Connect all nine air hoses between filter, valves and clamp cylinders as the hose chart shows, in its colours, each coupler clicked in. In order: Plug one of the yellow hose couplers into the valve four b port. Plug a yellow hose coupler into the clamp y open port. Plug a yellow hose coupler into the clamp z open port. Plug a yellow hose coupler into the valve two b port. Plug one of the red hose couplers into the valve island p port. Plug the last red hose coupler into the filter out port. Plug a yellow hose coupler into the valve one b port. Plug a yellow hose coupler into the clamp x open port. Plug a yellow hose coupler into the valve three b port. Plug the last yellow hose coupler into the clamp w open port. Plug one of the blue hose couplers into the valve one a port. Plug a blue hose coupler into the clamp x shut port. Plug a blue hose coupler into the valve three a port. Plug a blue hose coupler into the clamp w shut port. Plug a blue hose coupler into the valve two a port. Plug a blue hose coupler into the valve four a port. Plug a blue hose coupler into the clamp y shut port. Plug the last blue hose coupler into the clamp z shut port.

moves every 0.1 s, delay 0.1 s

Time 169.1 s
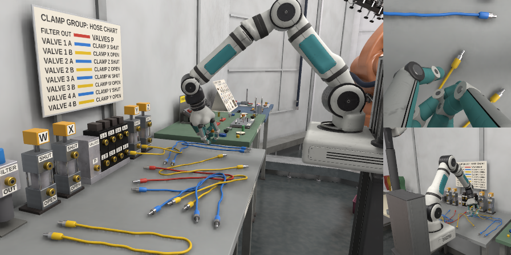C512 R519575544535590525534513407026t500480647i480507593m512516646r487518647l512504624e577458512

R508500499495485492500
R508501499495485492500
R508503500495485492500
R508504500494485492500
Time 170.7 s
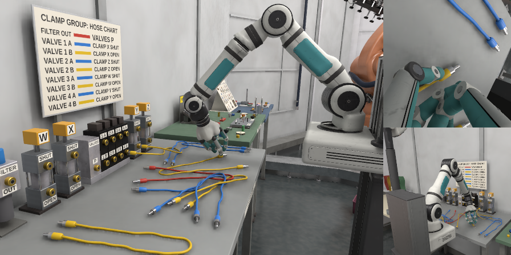C512 R528588544545585529573484434026t500480647i480507593m512516646r487518647l512504624e571463513

hold
R502501501
R503502502
R505504503500499500500
R505505503
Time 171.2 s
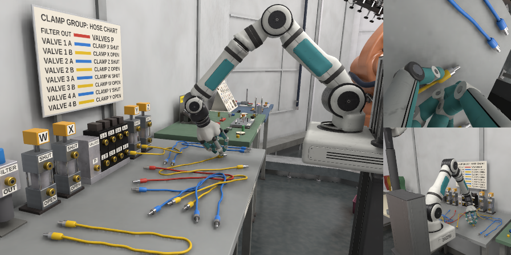C512 R528589545544585529574484434026t500480647i480507593m512516646r487518647l512504624e571463513

R505505502500499500500
R504505502
R503504502
R502503501
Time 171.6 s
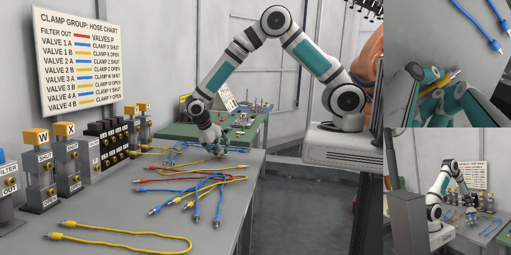C512 R530592546544585529574484435026t500480647i480507593m512516646r487518647l512504624e570464514

R501502501
R501502501
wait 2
Rt500505499r504493500
Rt500510499
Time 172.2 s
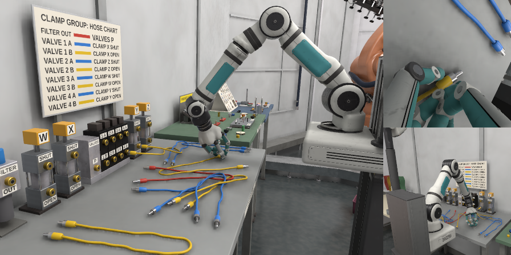C512 R529593546544585530574484435025t500480646i480507593m512516646r487518647l512504624e569464514

Rt500513498
Rt500502500
Rt500496500
Rt500492499
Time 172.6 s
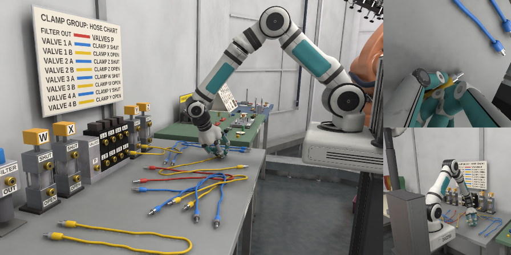C512 R530593546544585529574484435016t500488646i480507593m512516646r491514647l512504624e569465514

Rt500491499
R501499500t500500497
Rt500505498r501497500
Rt500506499
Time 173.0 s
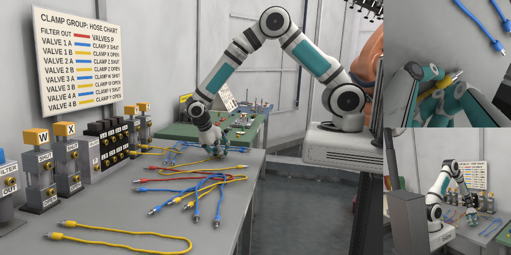C512 R530593546544585529574484435019t500482644i480507593m512516646r491512647l512504624e569465514

Rt500503501r502497499
Rt500504500
Rt500508497
R501498501t500511494r501497499
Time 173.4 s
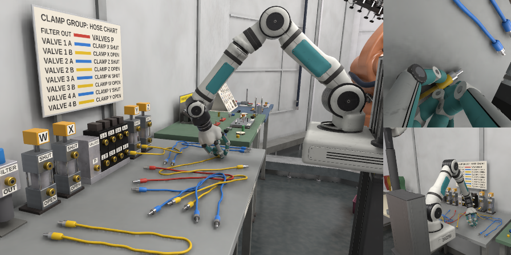C512 R530593546544585529574484435015t500486645i480507593m512516646r492511647l512504624e569464514

R501495501t500510493
R501492500t500503496
R502491500t500495500
R502491501
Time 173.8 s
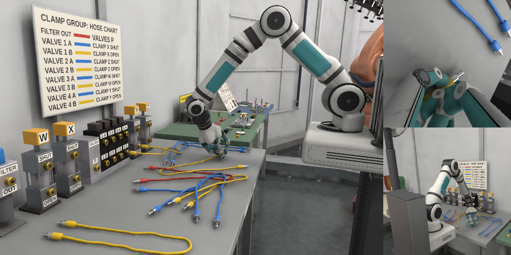C512 R529591546544585529574484435015t500491642i480507593m512516646r491514649l512504624e570464514

R501490501t500501497
R501491500t500502497
R501493500t500503497
Rt500503496
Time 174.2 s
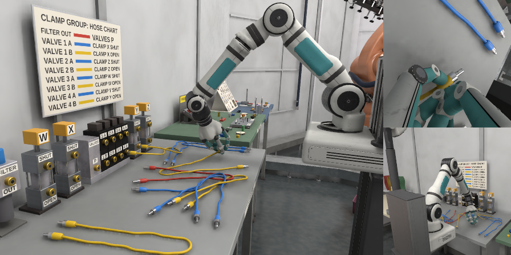C512 R530587546544585529574484435015t500486641i480507593m512516646r492511648l512504624e573461513

R501498501t500504496
Rt500506495
hold
hold
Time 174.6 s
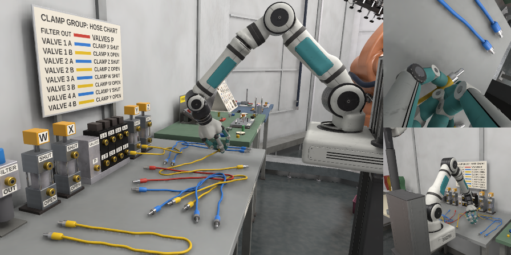C512 R530587546544585529574484435015t500488639i480507593m512516646r491513648l512504624e573461513

hold
R500498500500502501500
R499497500500504501500
R497495499500508502500
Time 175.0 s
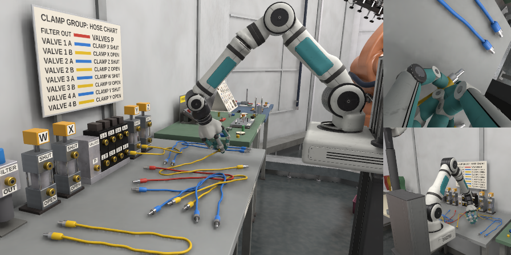C512 R529586546544585529574484434015t500489638i480507593m512516646r491513649l512504624e573461513

R495493498499512502500
R493490498499515503500
R492489497500517503500
R491487496499518503500
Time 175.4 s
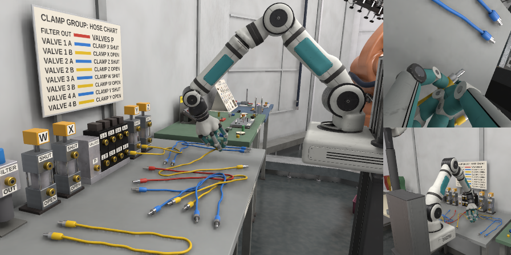C512 R526583545546587519559486421015t500489638i480507593m512516646r492514649l512504624e573462515

R491487496499517503500
R490486496499517503500
R490487496498518502500
R491489497499518502500
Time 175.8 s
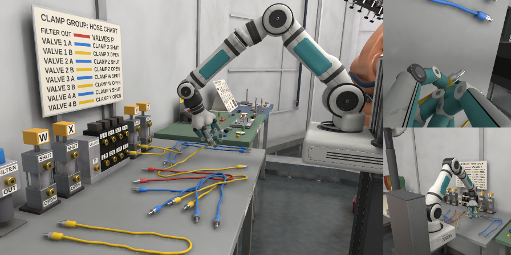C512 R521578542545589506537487408015t500489638i480507593m512516646r492514649l512504624e573462518

R493492498500517503500
R496494498500517503500
R497497499500518503500
R497498500500518503500
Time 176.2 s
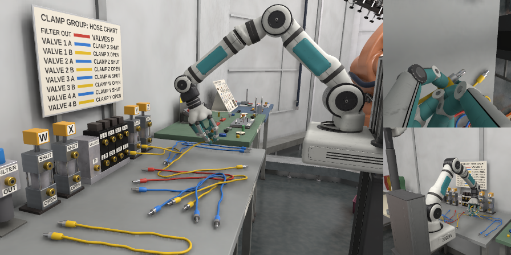C512 R518575540542591494511488401015t500489638i480507593m512516646r492514649l512504624e574462520

R497498500500518503500
R497498499501517503500
R497498500501517502500
R497498501500518502500
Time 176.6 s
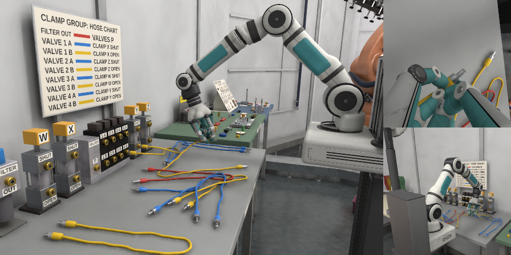C512 R516575540535592484485489402015t500489638i480507593m512516646r492514649l512504624e575461521

R496498501500518502500
R496497501500518501500
R496497501499518501500
R496497501499518501500
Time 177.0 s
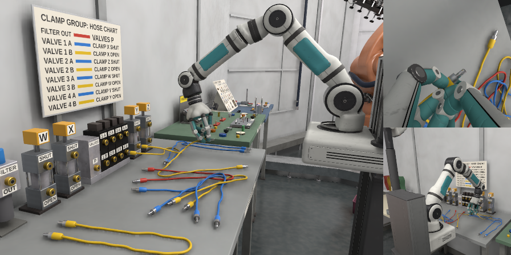C512 R514574540528593476459489410015t500490637i480507593m512516646r493514649l512504624e576461524

R496496502500518501500
R495495502500518501500
R495495502499518501500
R495496503498518500500
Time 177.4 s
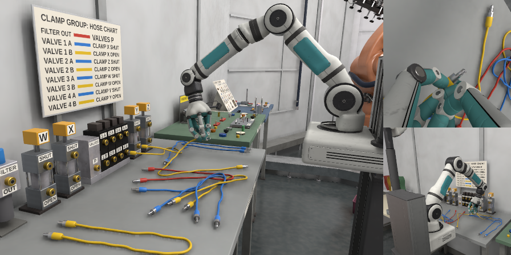C512 R511572540519593469436488425015t500490637i480507593m512516646r493515649l512504624e578460525

R495495504498518500500
R494495504498518500500
R494495503498518500500
R495495504498518499500
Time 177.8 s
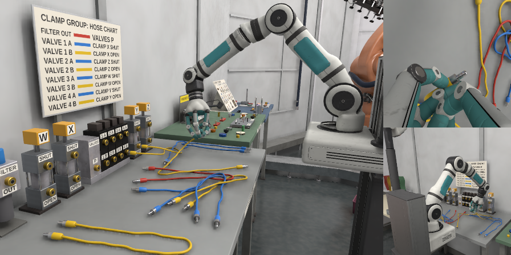C512 R507571541510592462417486446015t500489637i480507593m512516646r493515649l512504624e580460527

R495494505498518499500
R494494505498518500500
R494494505498518500500
R494496505498518499500
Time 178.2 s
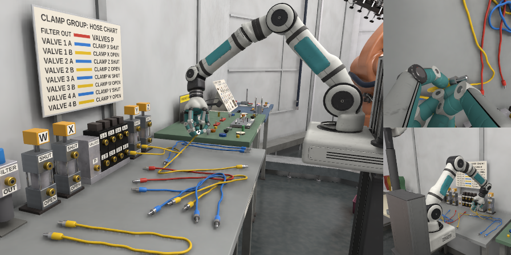C512 R504569543500591458405486471015t500489637i480507593m512516646r493515649l512504624e581459528

R494498505500517499500
R494501504502517498500
R493502503503518498500t500503499
R493502503503518499500t500507495
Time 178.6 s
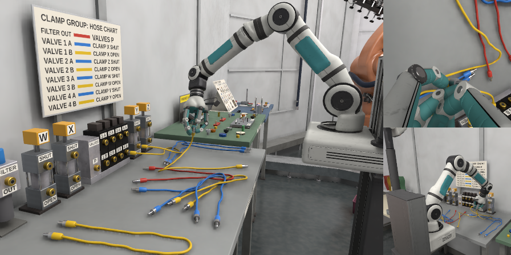C512 R500569545491591460401489497014t500490637i480507593m512517646r492513648l512504624e582458528

R493502503503518500500t500507493
R493502504502518499500t500501500
R494501504502518499500t500498503
R494502504502518500500t500497504
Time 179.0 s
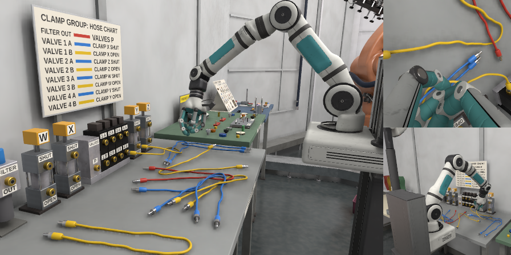C512 R496570547482593467403490524009t500494635i480507593m512516646r493508646l513505624e584457527

R494501504502518501500t500498503
R494500505501518501500t500498503
R494500504501518501500
R494500504501518501500t500499502
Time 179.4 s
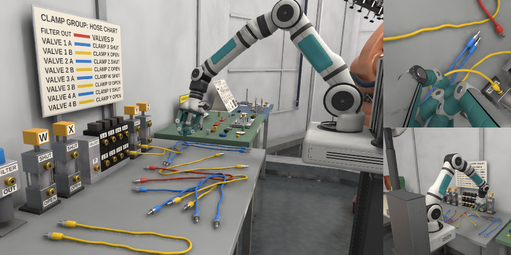C512 R493571549474593475414489550010t500491639i480507593m512516646r493508646l512504624e585455525

R495500505500518502500t500499502
R496499505500518502500t500498502
R495498505500518502500t500498502
R495498505499518503500t500498502
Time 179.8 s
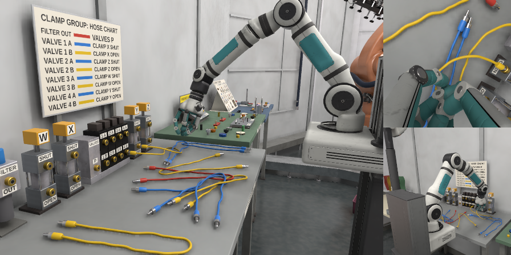C512 R490571551466593484431487571012t500489642i480507593m512516646r493508646l512504624e586454524

R495498506499518503500t500498502
R496497506499518503500t500498502
R496498505499518503500
R495500506499517502500t500499501
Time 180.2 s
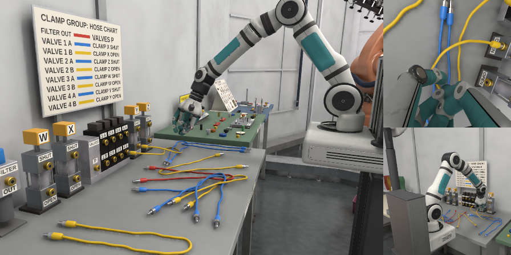C512 R487571553460591492451486586013t500487644i480507593m512516646r493508646l512504624e587453523

R494503507499516501500
R493506507499515499500
R492508507499514498500
R491509507500514498500
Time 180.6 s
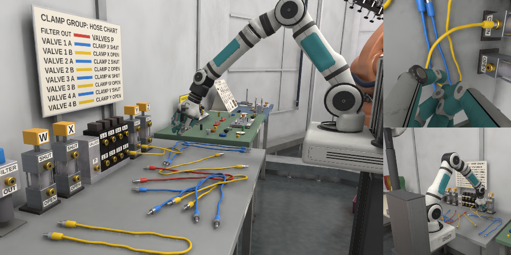C512 R484573557458591502477488596014t500486645i480507593m512516646r493508646l512504624e584455522

R490508507501515499500
R489507507501515500500
R489507507501514501500
R488508507501514501500
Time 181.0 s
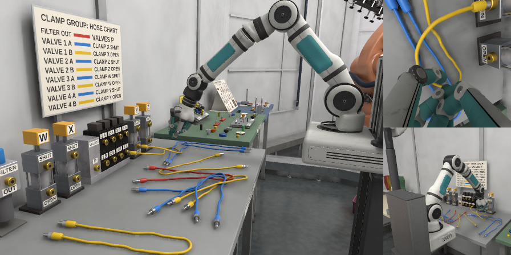C512 R479577560461591511498487599014t500486645i480507593m512516646r493508646l512504624e578459523

R487506506501514502500
R486506505500513503500
R487506505500511503500
R487505505501507502500
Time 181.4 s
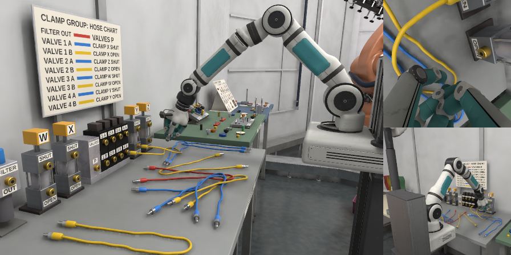C512 R472580563462590519518487597014t500486645i480507593m512516646r493508646l512504624e573463523

R487505505501504501500
R489504504500502501500
R492503504
R495501503
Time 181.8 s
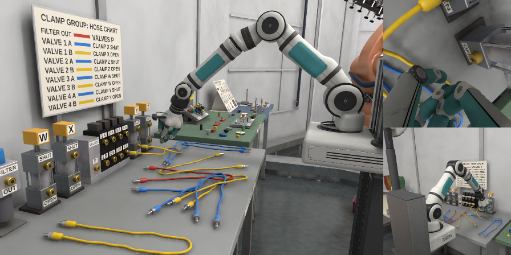C512 R466583565462590522524487596014t500486645i480507593m512516646r493508646l512504624e569468523

R497501502
hold
hold
hold
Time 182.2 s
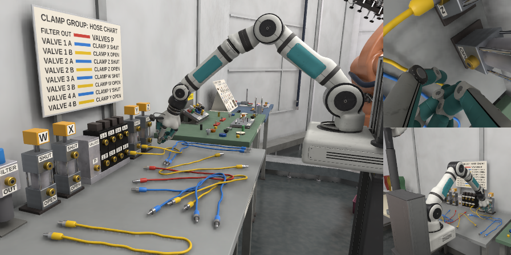C512 R465583566461590522524487596014t500486645i480507593m512516646r493508646l512504624e568469524

hold
Rt500496500r496507500
hold
Rr495507500
Rr496506501
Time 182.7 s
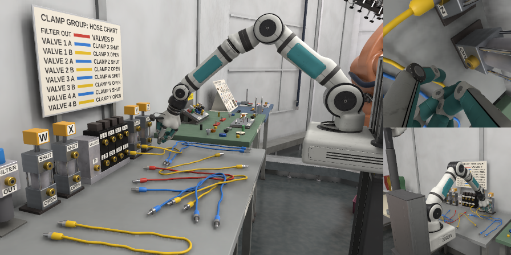C512 R465583566461590522524487596021t500482645i480507593m512516646r490514646l512504624e568468524

hold
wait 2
Rt500499501
Rt500498501
Rt500498501
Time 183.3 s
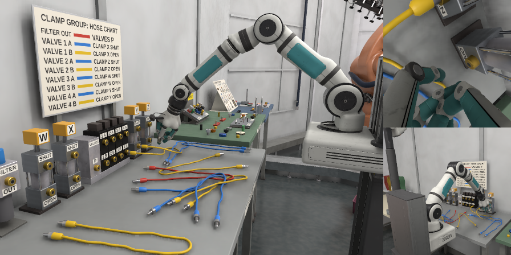C512 R465583566461590522524487596025t500480646i480507593m512516646r487518647l512504624e568468524

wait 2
R504496499
R507493498
R511490496
R515488494
R518486493
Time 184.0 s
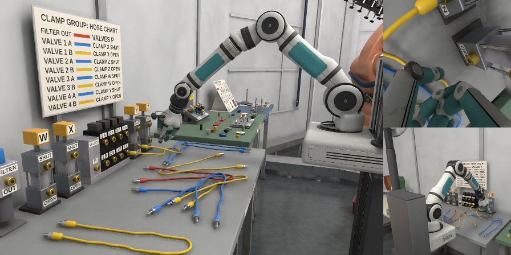C512 R468580564461589522524487596025t500480646i480507593m512516646r487518647l512504624e572464522

R522485492
R527484489
R531484486
R534484485
